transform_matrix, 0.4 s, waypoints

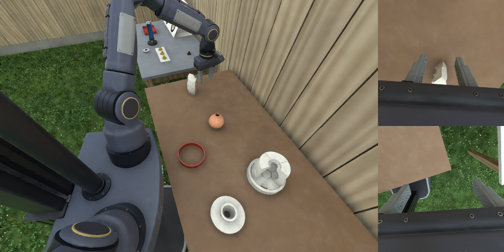R 375 -424 256, 0 0 -100, 0 -100 0, 110. L 397 487 164, 0 0 -100, -91 -41 0, 49. Base. Camera 265 -208 681, 4 61 -79, 100 -8 -2
right matrix: 1.000 0.000 -0.002 0.375 0.000 -1.000 0.001 -0.424 -0.002 -0.001 -1.000 0.256; gripper: 0.110
left matrix: 0.406 -0.914 0.004 0.397 -0.914 -0.406 -0.001 0.487 0.002 -0.003 -1.000 0.164; gripper: 0.049
base: 0.000 0.000 0.000

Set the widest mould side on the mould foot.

right matrix: 1.000 0.000 -0.001 0.375 0.000 -1.000 0.001 -0.423 -0.001 -0.001 -1.000 0.256
left matrix: 0.274 -0.962 0.003 0.342 -0.962 -0.274 -0.001 0.596 0.002 -0.003 -1.000 0.151; gripper: 0.052
